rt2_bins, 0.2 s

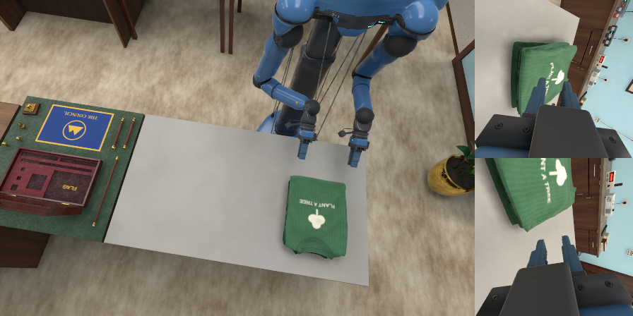R 417 -73 218, 81 -7 -59, 59 -5 81, 28. L 437 166 218, 81 -7 -59, 59 -5 81, 28. Base. Camera 945 -387 1396, -39 1 -92, -7 100 4

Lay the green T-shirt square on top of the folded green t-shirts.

0 128 128 142 128 128 128 178 128 128 142 128 128 128 178 128 128 128
